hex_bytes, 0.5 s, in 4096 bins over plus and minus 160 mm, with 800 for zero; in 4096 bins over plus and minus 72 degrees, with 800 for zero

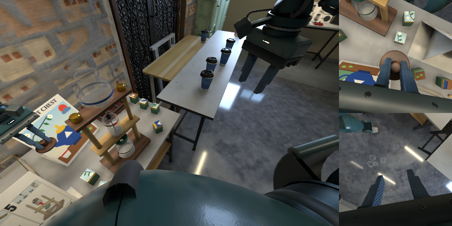R 221 208 297, 0 100 0, -37 0 93, 46. L -440 406 227, 35 93 -12, -32 0 -95, 18. Base. Head -15 48. Camera 654, 0 74 67, 100 0 0

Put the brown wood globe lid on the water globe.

800800800800800800955A5965B401855808732E86800800800800800
